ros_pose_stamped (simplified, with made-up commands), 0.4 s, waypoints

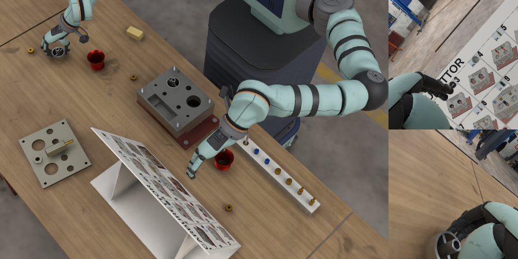R 596 -384 822, 0 0 -100, 84 -55 0, 35, tips 13 14 104, 18 62 105, 3 61 105. L 616 304 1091, 0 0 -100, -100 4 0, 81, tips 13 10 103, 18 -89 104, 3 -90 105. Base. Camera 1048 630 2143, -38 -33 -86, -73 68 6
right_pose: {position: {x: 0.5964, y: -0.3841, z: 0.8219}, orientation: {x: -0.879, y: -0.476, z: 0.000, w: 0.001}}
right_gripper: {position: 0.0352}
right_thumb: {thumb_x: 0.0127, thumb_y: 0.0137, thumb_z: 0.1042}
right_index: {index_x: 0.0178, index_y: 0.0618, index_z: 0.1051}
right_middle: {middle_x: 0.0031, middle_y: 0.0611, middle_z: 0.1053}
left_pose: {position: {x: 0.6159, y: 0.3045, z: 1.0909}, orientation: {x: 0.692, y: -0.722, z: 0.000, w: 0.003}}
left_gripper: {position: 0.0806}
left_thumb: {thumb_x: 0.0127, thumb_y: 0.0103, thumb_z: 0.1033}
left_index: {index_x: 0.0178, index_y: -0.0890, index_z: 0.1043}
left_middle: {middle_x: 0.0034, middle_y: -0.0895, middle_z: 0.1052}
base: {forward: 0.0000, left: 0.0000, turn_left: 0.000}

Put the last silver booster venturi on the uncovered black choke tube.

right_pose: {position: {x: 0.5970, y: -0.3836, z: 0.8282}, orientation: {x: -0.879, y: -0.476, z: 0.000, w: 0.001}}
right_gripper: {position: 0.0204}
right_thumb: {thumb_x: 0.0135, thumb_y: 0.0244, thumb_z: 0.1034}
right_index: {index_x: 0.0175, index_y: 0.0543, index_z: 0.1037}
right_middle: {middle_x: 0.0033, middle_y: 0.0562, middle_z: 0.1041}
left_pose: {position: {x: 0.6158, y: 0.3048, z: 1.0908}, orientation: {x: 0.692, y: -0.722, z: 0.000, w: 0.003}}
base: {forward: 0.0005, left: -0.0006, turn_left: -0.001}
